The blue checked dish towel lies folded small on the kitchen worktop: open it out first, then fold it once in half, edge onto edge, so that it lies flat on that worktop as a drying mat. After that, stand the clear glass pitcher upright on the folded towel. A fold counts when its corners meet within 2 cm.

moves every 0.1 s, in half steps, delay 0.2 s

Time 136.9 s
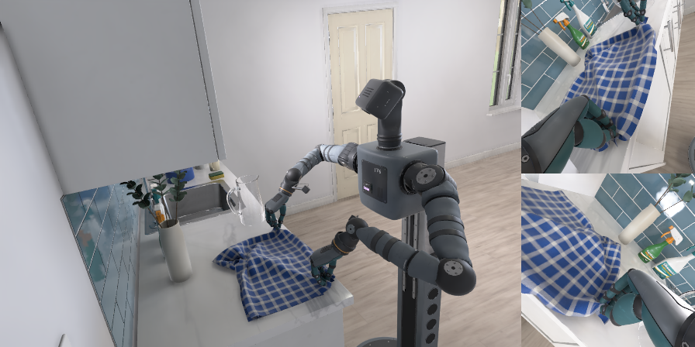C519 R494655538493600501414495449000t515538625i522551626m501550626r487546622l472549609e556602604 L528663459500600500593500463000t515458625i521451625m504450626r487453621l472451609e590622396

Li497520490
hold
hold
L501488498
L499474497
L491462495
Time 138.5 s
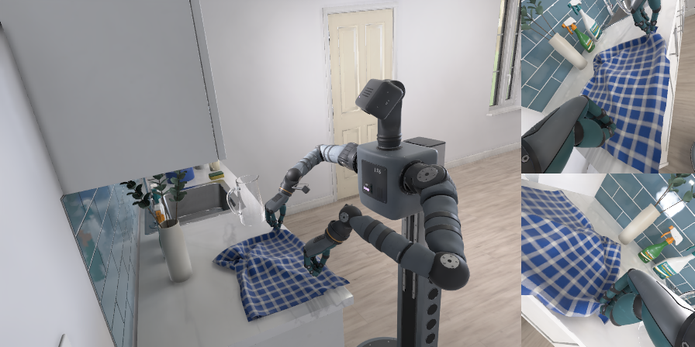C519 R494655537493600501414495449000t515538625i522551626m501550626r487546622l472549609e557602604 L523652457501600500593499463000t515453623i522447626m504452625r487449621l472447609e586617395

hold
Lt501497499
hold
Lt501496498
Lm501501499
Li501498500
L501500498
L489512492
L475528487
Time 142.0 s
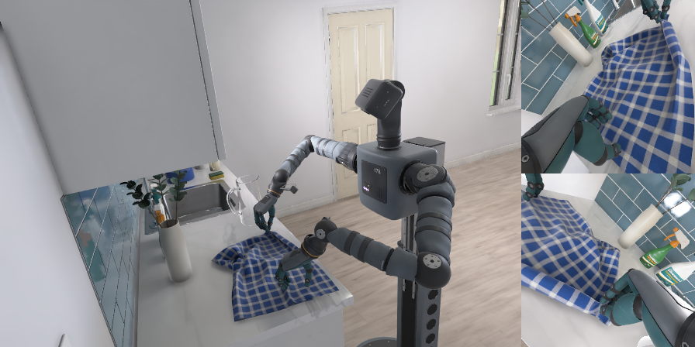C519 R483655535496600498417495445000t515538625i522551626m501550626r487546622l472549609e544588600 L505657450500600500593500463047t515484624i521422626m504422626r488423622l471422610e579618398

L544502512
L540502510502500501500
L536502510502500501500
L530502507501500503500
L524502506
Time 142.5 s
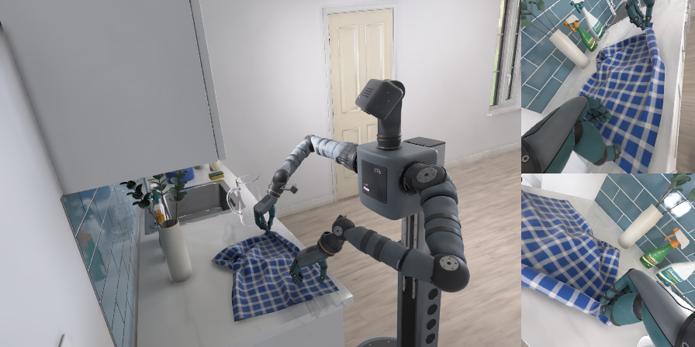C519 R483655535496600498417495445000t515538625i522551626m501550626r487546622l472549609e544588600 L517658453497600501593503463048t515485624i521422626m504422626r488421621l472419609e587618395

L518500505
L511500501
hold
hold
L504502497500496500500
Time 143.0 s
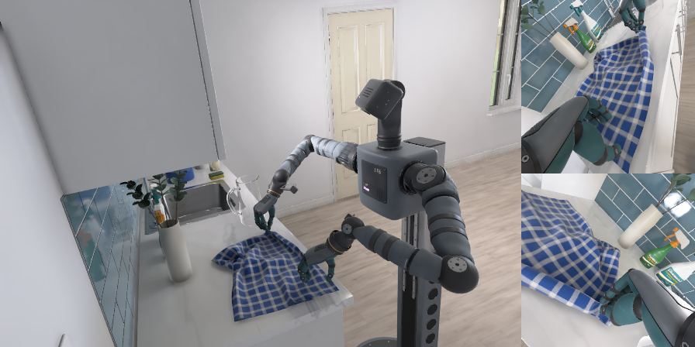C519 R483655535496600498417495445000t515538625i522551626m501550626r487546622l472549609e544588600 L522658455496600502593504463048t515485624i521422626m504422626r488421621l472419609e590619394

L504502493500490500500
L505502491500488500500
L505504491500488500500
L505504491500488500500
L505504491500488500500
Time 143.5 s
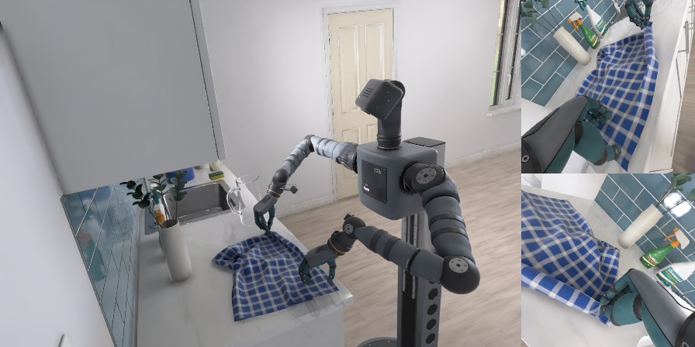C519 R483655535496600498417495445000t515538625i522551626m501550626r487546622l472549609e544588600 L522659453496600501595504469048t515485624i521422626m504422626r488421621l472419609e591619394

L505504491500488500500
L504504493498488499500
L504502493498488499500
L505502494501490498500
L505502496501494498500
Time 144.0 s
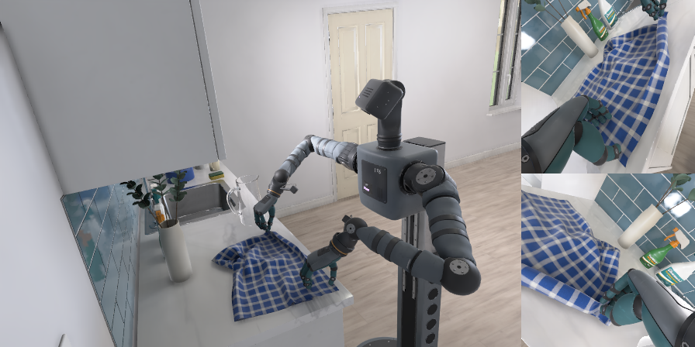C519 R483655535496600498417495445000t515538625i522551626m501550626r487546622l472549609e544588600 L523660451497600500598503481048t515485624i521422626m504422626r488421621l472419609e592620394

L504500497500498500500
hold
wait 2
L503506499
L503510499
L503512499
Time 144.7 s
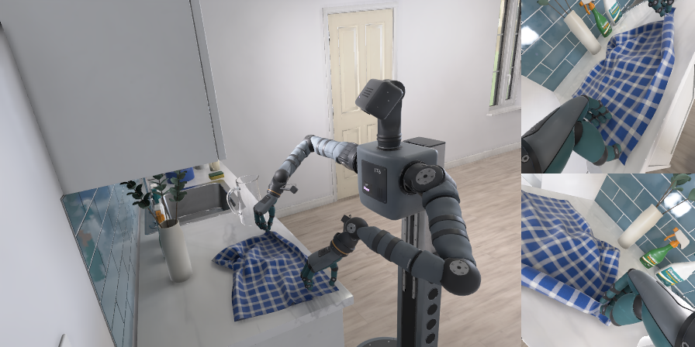C519 R483655535496600498417495445000t515538625i522551626m501550626r487546622l472549609e544588600 L523660451497600501599503484048t515485624i521422626m504422626r488421621l472419609e592621395

L503510499
L503510499
L503510499
L503512499
L503514499
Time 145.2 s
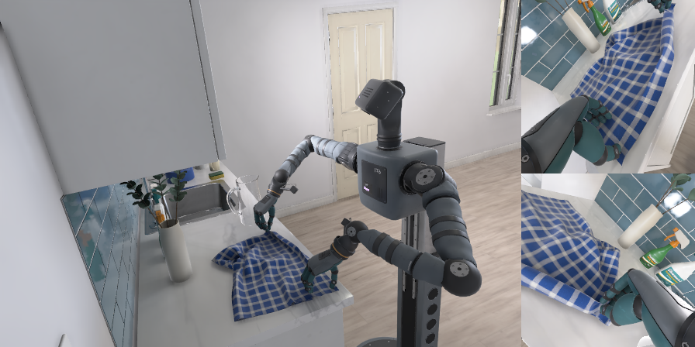C519 R483655535496600498417495445000t515538625i522551626m501550626r487546622l472549609e544588600 L523663451497600501599503484048t515485624i521422626m504422626r488421621l472419609e593622395

L503500499
Lt502499501
L501500498
hold
hold
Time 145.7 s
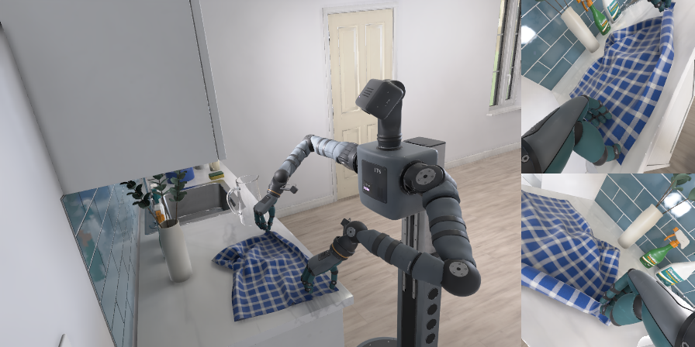C519 R483655535496600498417495445000t515538625i522551626m501550626r487546622l472549609e544588600 L523663451498600501599502484048t514485624i521422626m504422626r488421621l472419609e592622395

hold
hold
L503504499
L503506499
Lt501499500
hold
Lt501499499
L503506499
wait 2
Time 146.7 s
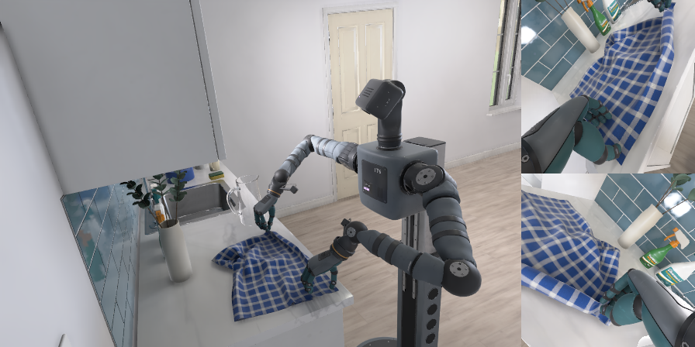C519 R483655535496600498417495445000t515538625i522551626m501550626r487546622l472549609e544588600 L523663451498600501599503484048t515485624i521422626m504422626r488421621l472419609e592622395

Lt500495501i500505500m500506500r500505500l500505500
L503506499
Li500505500m500506500r500505500l500505500
Lt501495500i500506500m500506500r500505500l500505500
Lt501495500i500506500m500506500r500505500l500505500
Lt501494500i500506500m500506500r500505500l500505500
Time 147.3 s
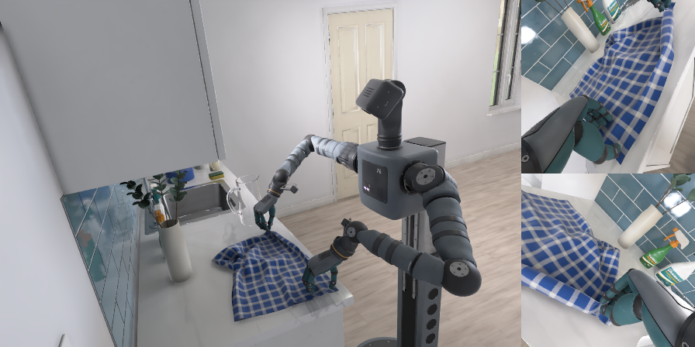C519 R483655535496600498417495445000t515538625i522551626m501550626r487546622l472549609e544588600 L523663451498600501599502484041t514484625i521427626m504428626r488426621l472425609e592622395

L503506499i500506500m500506500r500505500l500505500
Lt501494500i500506500m500506500r500505500l500505500
Lt501493500i500506500m500506500r500505500l500505500
Lt501493500i500506500m500506500r500505500l500505500
Lt501493500i500506500m500506500r500505500l500505500
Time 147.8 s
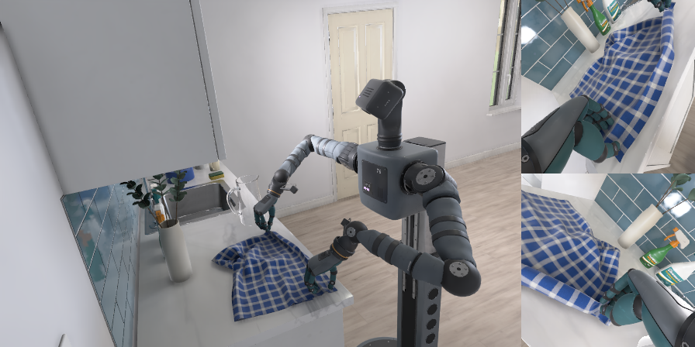C519 R483655535496600498417495445000t515538625i522551626m501550626r487546622l472549609e544588600 L523663451498600501599502484028t514480625i521437626m504438626r488435621l472433609e592622395

Lt501493500i500506500m500506500r500505500l500505500
Lt501492499i500507499m500506499r500505500l500505500
Lt500492499i500507499m500506499r500505500l501505500
Lt500493499i500506499m500506499r500505500l501506500
Lt500495500i500505500m500505500r500505500l500505500
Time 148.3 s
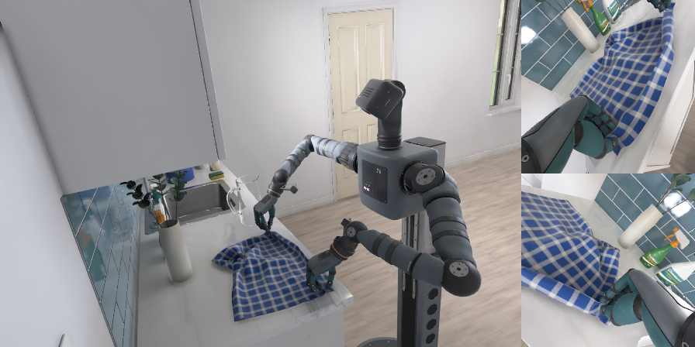C519 R483655535496600498417495445000t515538625i522551626m501550626r487546622l472549609e544588600 L523663451497600501599503484010t515472625i521446626m504447625r488442622l472440609e592622395

L504506497t500495500i500504499m500504500r500505500l500505500
Lt500494500i500504499r500505500l500505500
L504508497t501493499i500502500m500502499r500506500l500505500
Lt502479493i499510496m501506497r500504500
Lt504467485i498517492m501510494
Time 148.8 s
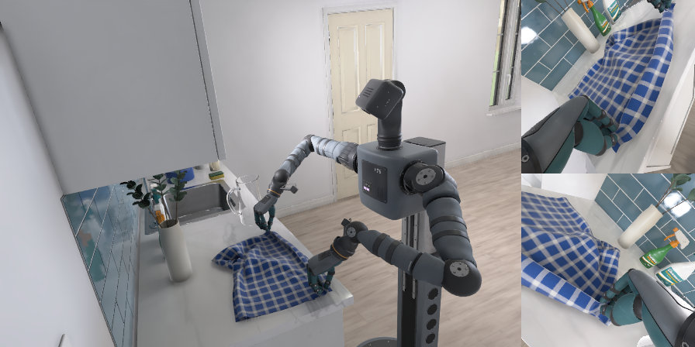C519 R483655535496600498417495445000t515538625i522551626m501550626r487546622l472549609e544588600 L523663451497600501599503484001t515467625i521451625m504452626r488450622l472448609e593622395

Lt505461481i497519490m501512493
Li497519490
hold
hold
Lm500511494
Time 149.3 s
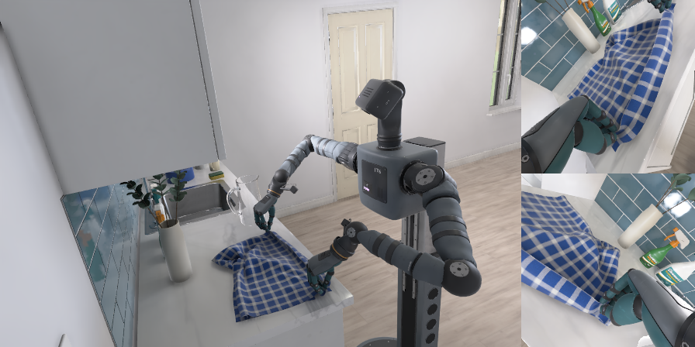C519 R483655535496600498417495445000t515538625i522551626m501550626r487546622l472549609e544588600 L522663451497600501599503484000t515464624i521451625m505453625r488453622l472451609e593622395

hold
hold
R503488499499502502500 L503492499
R503472499496504503500 L500468500502500496500
R504458500495506504500 L495444502
R506450501495506504500 L493430501501500498500
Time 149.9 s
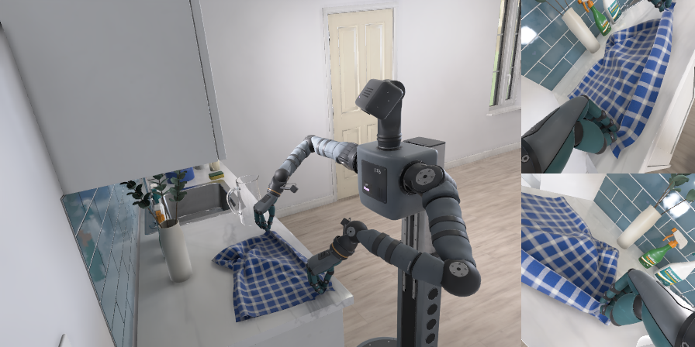C519 R483653535495600497416494446000t515538625i522551626m501550626r487546622l472549609e545589601 L522662451498600501599503484000t515464624i522451625m504453625r488453622l472451609e592622395

R506444501495506506500 L493426501503500499500
R504440500493506505500 L492422503504500500500
R506430501492506507500 L494416503505500503500
R508416502491506509500 L494406503504500505500
R508406502488506510500 L496400503505502507500i497522489
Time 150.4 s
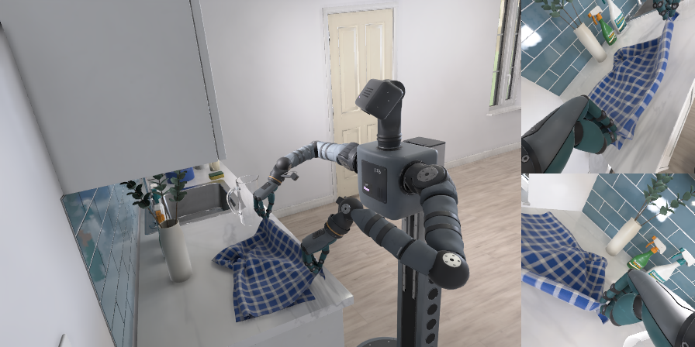C519 R483638535490599492414487451000t515538625i522551626m501550626r487546622l472549609e551597603 L520642452498600504599502484000t515464624i522451625m504453625r488453622l472451609e585616394

R508404502488504510500 L496400503506502510500
R510406503489504508500 L496400503506502510500
R511406501489504508500 L495398504504502509500i497522489
R508404502488504510500 L494400503504502509500e473450504
R508404502490506511500 L495400502506502510500
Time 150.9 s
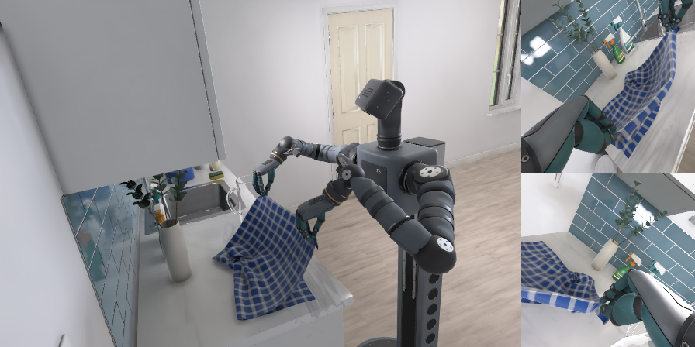C519 R484613535480596482413474458000t515538625i522551626m501550626r487546622l472549609e552601603 L518615453491599509598511483000t515464624i521450625m504453625r488453622l472451609e578605394

R510404503490506511500 L498400504506502510500t505463481
R512404502489504512500 L501400503505502512500
R514404503488504514500 L505400503506500514500
R518404505489506517500 L512400502507498517500
R520402508489506521500 L519400503505498521500
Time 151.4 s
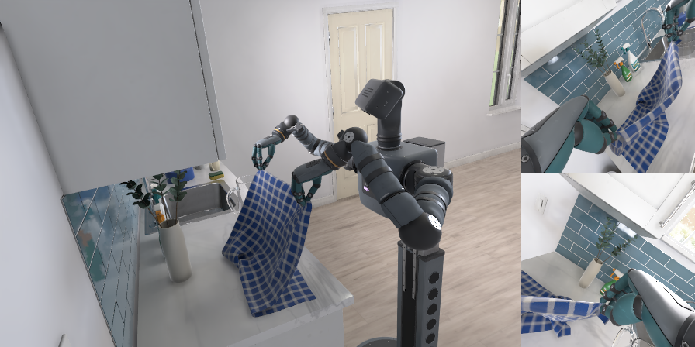C519 R486586536469591473415461465000t515538625i522551626m501550626r487546622l472549609e550593603 L516587454481597514596521482000t515464624i522451625m504453625r488453622l472451609e571591397

R522402509487506525500 L523402503505498525500
R524404510487508525500 L526402502505496525500
R525404509489508526500 L526402502505496525500
R525404509489508526500 L528404503506496528500
R524404510488506527500 L528406503506496528500
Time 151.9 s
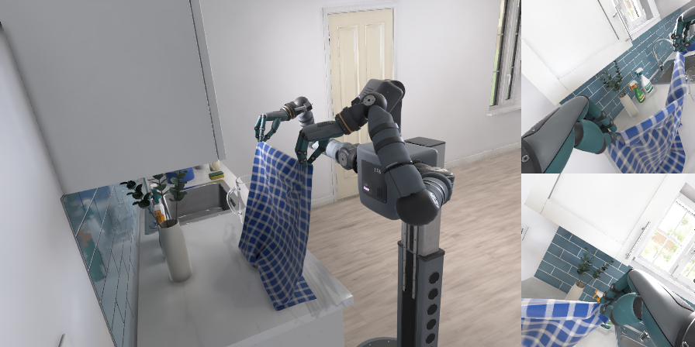C519 R490559538449579466423440476000t515538625i522551626m501550626r487546622l472549609e550586603 L520560456461590518590542486000t514463624i522451625m504453625r488453622l472451609e570578399

R525404509488506527500 L527404501505496525500
R525404509489508526500e503466495 L526404502505496525500
R525404509489508526500 L528404503506496528500
R523406508489506526500 L528404503506496528500
R525404509488506527500 L527404501507494526500
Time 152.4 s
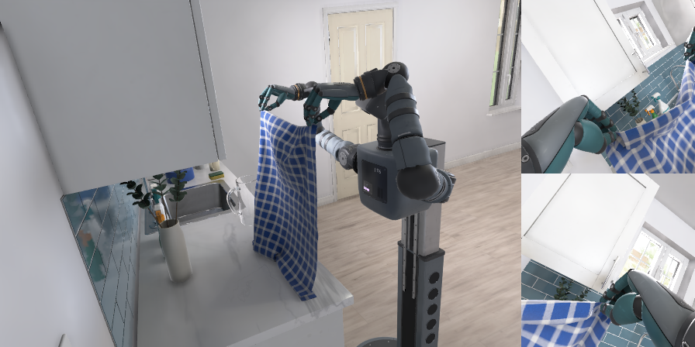C519 R495532541429560463440421488000t515540624i522552626m502548625r487546622l472549609e552577602 L526533457439577520577563492000t514463624i522451625m504453625r488453622l472451609e572565403

R524408510488508527500 L526408502505496525500
R520420508490506524500 L523420503504496522500
R518438505492504519500 L520440501504496518500
R512464502496504512500 L512464499502498513500
R507486499 L505486498
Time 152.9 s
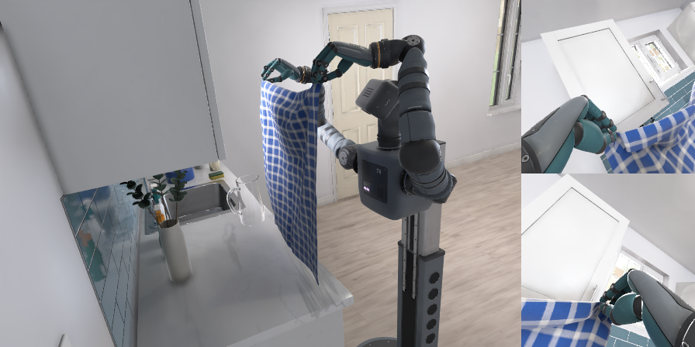C519 R500508544416538463459409499000t515540624i522552626m502548625r487546622l472549609e554567600 L532508458423561521562579498000t514463624i522451625m504453625r488453622l472451609e575553408

R501498498499500502500
hold
hold
R505498498
hold
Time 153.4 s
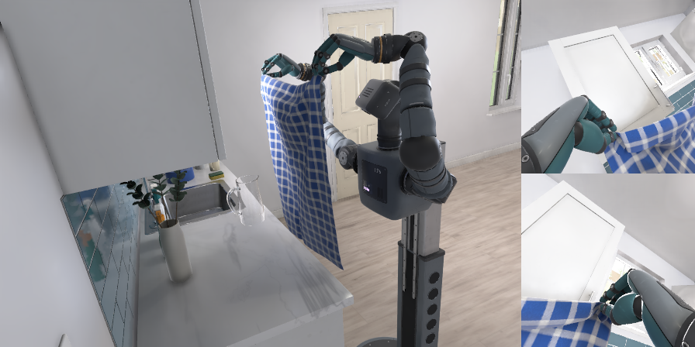C519 R500504544414535463462407501000t515540624i522552626m502548625r487546622l472549609e555566599 L532505458421558521559581499000t514463624i522451625m504453625r488453622l472451609e575551409

hold
hold
hold
hold
hold
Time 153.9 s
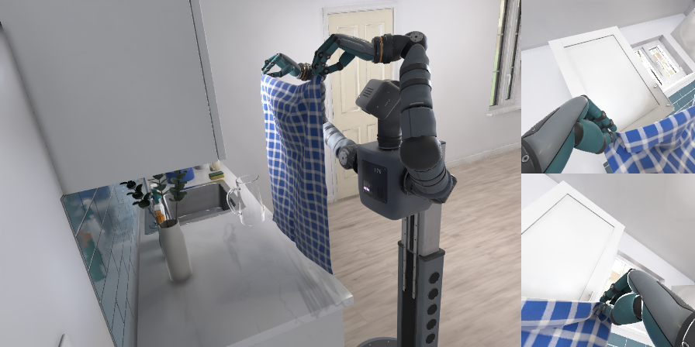C519 R501504544414535463462407501000t515540624i522552626m502548625r487546622l472549609e555566599 L532505458421558521559581499000t514463624i522451625m504453625r488453622l472451609e576551409

hold
hold
hold
hold
hold
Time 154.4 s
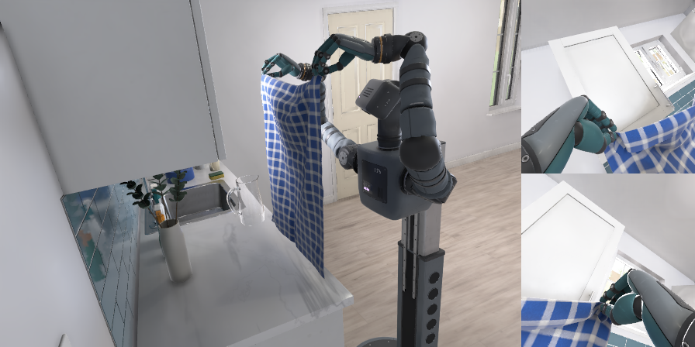C519 R501504544414535463462407501000t515540624i522552626m502548625r487546622l472549609e555566599 L532505458421558521559581499000t514463624i522451625m504453625r488453622l472451609e576551409

hold
hold
hold
hold
hold
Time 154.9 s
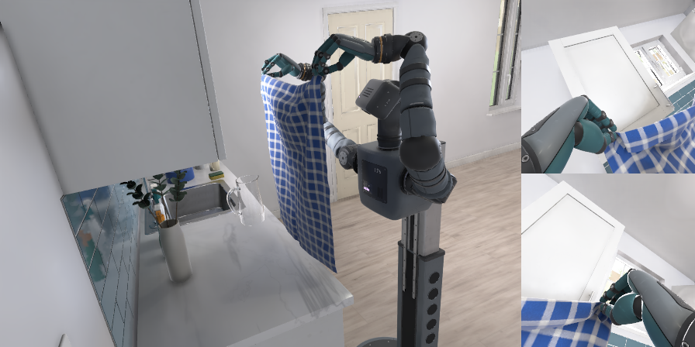C519 R501504544414535463462407501000t515540624i522552626m502548625r487546622l472549609e555566599 L532505458421558521559581499000t514463624i522451625m504453625r488453622l472451609e576551409

hold
hold
hold
hold
hold
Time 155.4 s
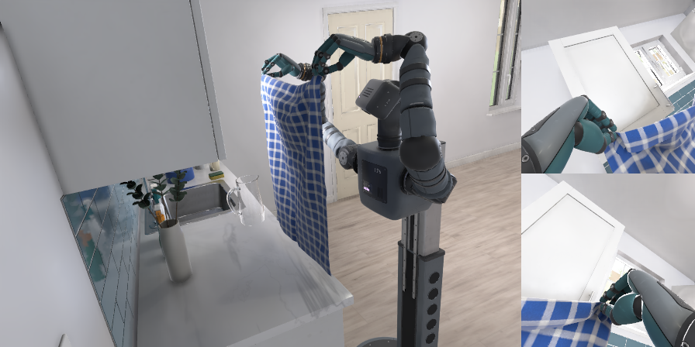C519 R501504544414535463462407501000t515540624i522552626m502548625r487546622l472549609e555566599 L532505458421558521559581499000t514463624i522451625m504453625r488453622l472451609e576551409

hold
hold
hold
hold
hold
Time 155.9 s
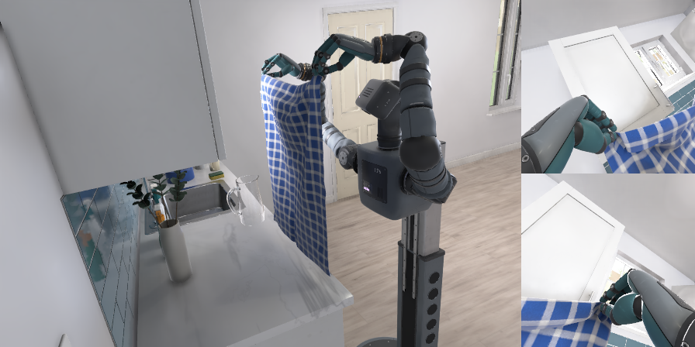C519 R501504544414535463462407501000t515540624i522552626m502548625r487546622l472549609e555566599 L532505458421558521559581499000t514463624i522451625m504453625r488453622l472451609e576551409

hold
hold
hold
hold
hold
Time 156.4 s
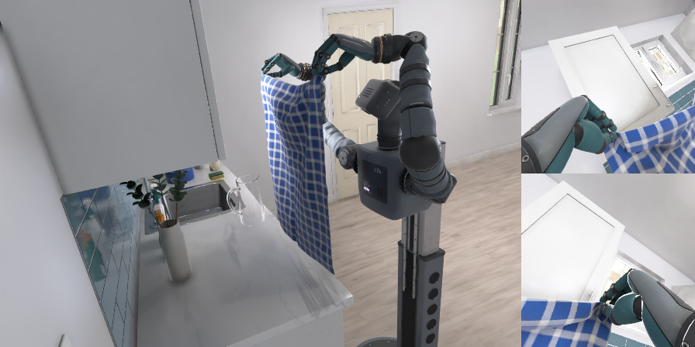C519 R501504544414535463462407501000t515540624i522552626m502548625r487546622l472549609e555566599 L532505458421558521559581499000t514463624i522451625m504453625r488453622l472451609e576551409

hold
hold
hold
hold
hold
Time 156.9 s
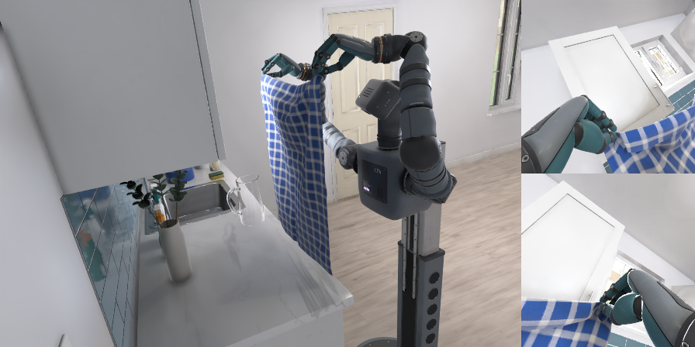C519 R501504544414535463462407501000t515540624i522552626m502548625r487546622l472549609e555566599 L532505458421558521559581499000t514463624i522451625m504453625r488453622l472451609e576551409

hold
hold
hold
hold
hold
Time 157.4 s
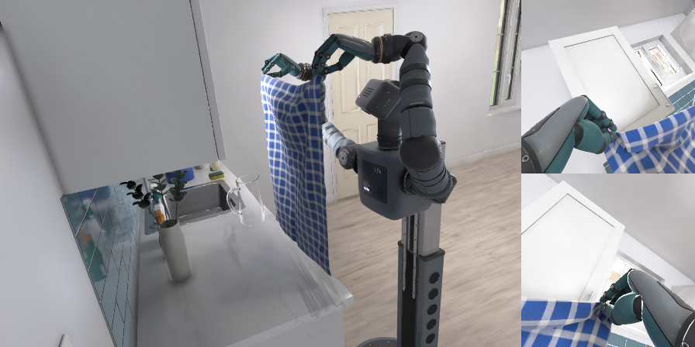C519 R501504544414535463462407501000t515540624i522552626m502548625r487546622l472549609e555566599 L532505458421558521559581499000t514463624i522451625m504453625r488453622l472451609e576551409

hold
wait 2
R488516493501498498500 L489516492498496504500
R468534488502498496500 L472534485498492508500
R455544483500498496500 L458546480497488510500
R451546481500496496500 L453550478496488512500
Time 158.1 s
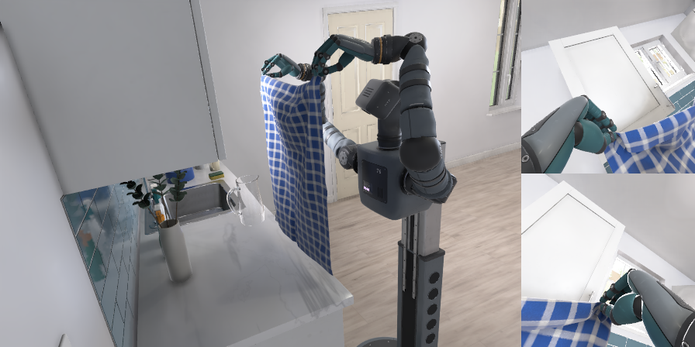C519 R500506543414535463462408500000t515540624i522552626m502548625r487546622l472549609e554567600 L531506457420557520558581499000t514463624i522451625m504453625r488453622l472451609e575553409

R451548481501498494500 L455550479496488512500e497550471
R451548481499500493500 L455552479496486512500
R449550480495500493500 L453554478497486514500
R444552477493502492500 L447556477496486516500
R441554476491504491500e480504492 L441556476498486517500
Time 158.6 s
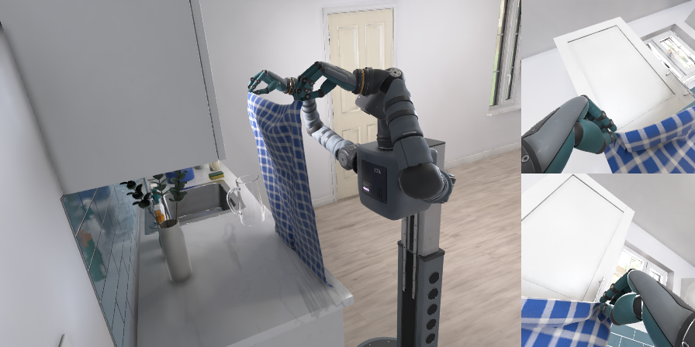C519 R485519539417540462457410500000t515540624i522552626m502548625r487546622l472549609e551572600 L517519452413549508549587503000t514463624i522451625m504453625r488453622l472451609e573566401

R439552475489504490500 L441556476498488517500
R439552475488504489500 L442558476498488517500
R442550476488504489500 L442558476500486518500
R444554477488506489500 L444558477500486518500
R444558477488506489500 L446560478499486515500
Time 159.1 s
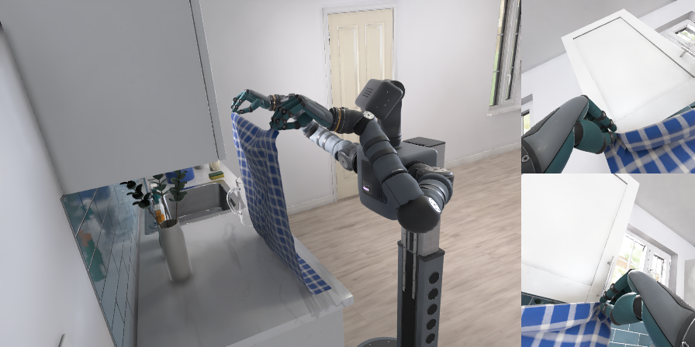C519 R468534533420544460448415509000t515540624i522552626m502548625r487546622l472549609e546573598 L500535445406535496534594506000t514463624i522451625m504453625r488453622l472451609e570583398

R447560477489506487500 L449564477501488512500
R449562480489506487500 L450566478502488510500e494556511
R454566480489506487500 L454568480503488508500
R456566481489506487500e467500476 L456568481502490505500
R456566481487506486500 L456568481502490505500
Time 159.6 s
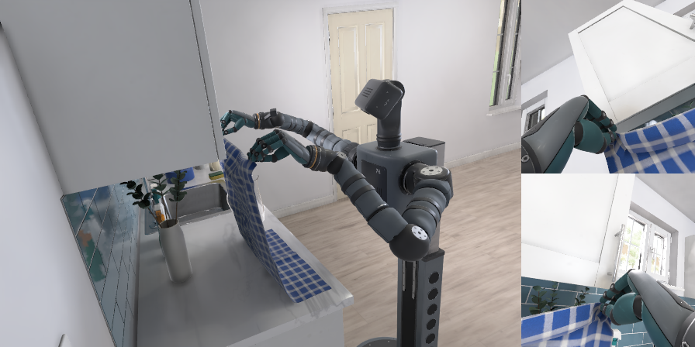C519 R451551527423549459440423521000t515540624i522552626m502548625r487546622l472549609e540570594 L484552439404523485521597510000t514463624i522451625m504453625r488453622l472451609e567601400

R456568481487506486500 L457568479503490506500
R456568481490506488500 L457570479503490504500
R456568481493504487500 L457570479503492499500e492534523
R457566482499500488500 L456568481504496493500e492518516
R459564483507496490500 L459564483504500484500
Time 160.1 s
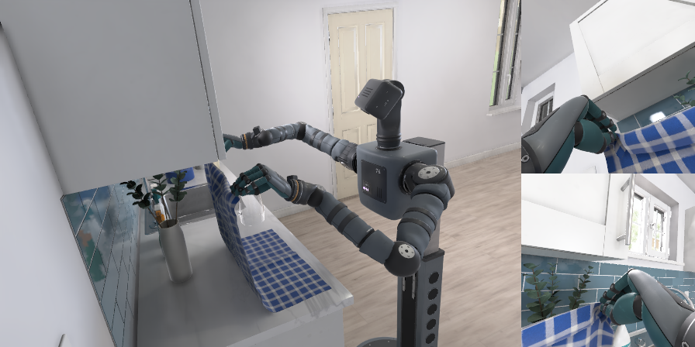C519 R438570522427554457432434533000t515540624i522552626m502548625r487546622l472549609e532569587 L470571434405519476516598514000t514463624i522451625m504453625r488453622l472451609e565615406

R465556484515492492500 L466554482503502477500
R472546485522488493500 L473544483503506472500
R475542487523488494500 L476540485504508471500
R476542490522488496500 L475542487502506470500
R474542489522488496500 L473542486502506470500
